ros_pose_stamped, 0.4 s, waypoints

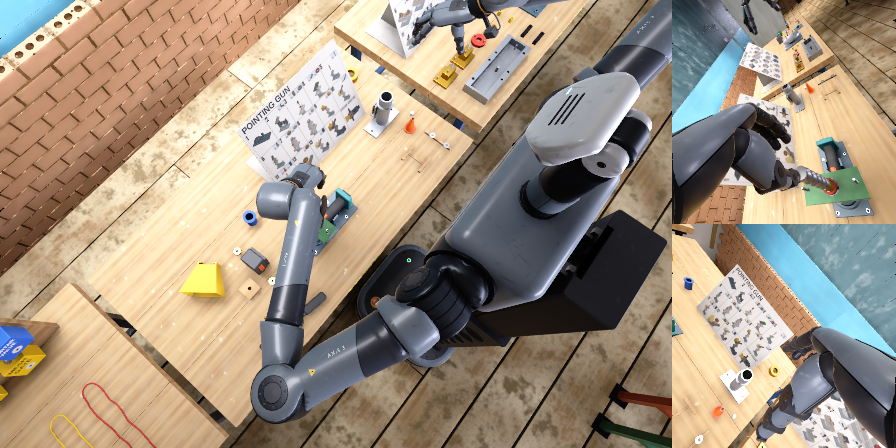R 429 -371 420, 0 -1 -100, 94 34 0, 96, tips 17 -13 122, 29 106 123, 6 107 125, -18 107 121. L 438 129 337, 1 -1 -100, -28 96 -1, 40, tips 16 -19 124, 26 -75 125, 6 -75 125, -13 -40 67. Base. Camera 153 380 1302, 19 -23 -96, -77 -64 0
right_pose: {position: {x: 0.4292, y: -0.3708, z: 0.4205}, orientation: {x: 0.576, y: 0.817, z: -0.002, w: 0.003}}
right_gripper: {position: 0.0960}
right_thumb: {thumb_x: 0.0168, thumb_y: -0.0127, thumb_z: 0.1219}
right_index: {index_x: 0.0291, index_y: 0.1060, index_z: 0.1235}
right_middle: {middle_x: 0.0056, middle_y: 0.1070, middle_z: 0.1246}
right_ring: {ring_x: -0.0180, ring_y: 0.1068, ring_z: 0.1211}
left_pose: {position: {x: 0.4378, y: 0.1289, z: 0.3368}, orientation: {x: -0.142, y: 0.990, z: -0.005, w: 0.003}}
left_gripper: {position: 0.0397}
left_thumb: {thumb_x: 0.0164, thumb_y: -0.0189, thumb_z: 0.1240}
left_index: {index_x: 0.0261, index_y: -0.0749, index_z: 0.1254}
left_middle: {middle_x: 0.0056, middle_y: -0.0752, middle_z: 0.1248}
left_ring: {ring_x: -0.0131, ring_y: -0.0401, ring_z: 0.0666}
base: {forward: 0.0000, left: 0.0000, turn_left: 0.000}

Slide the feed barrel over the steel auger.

right_pose: {position: {x: 0.4297, y: -0.3712, z: 0.4203}, orientation: {x: 0.576, y: 0.817, z: -0.002, w: 0.003}}
left_pose: {position: {x: 0.4745, y: -0.0144, z: 0.2967}, orientation: {x: -0.190, y: 0.982, z: -0.003, w: 0.000}}
left_gripper: {position: 0.0573}
left_thumb: {thumb_x: 0.0164, thumb_y: -0.0100, thumb_z: 0.1239}
left_index: {index_x: 0.0268, index_y: -0.0834, index_z: 0.1253}
left_middle: {middle_x: 0.0056, middle_y: -0.0837, middle_z: 0.1247}
left_ring: {ring_x: -0.0131, ring_y: -0.0401, ring_z: 0.0667}
base: {forward: -0.0001, left: 0.0000, turn_left: 0.000}
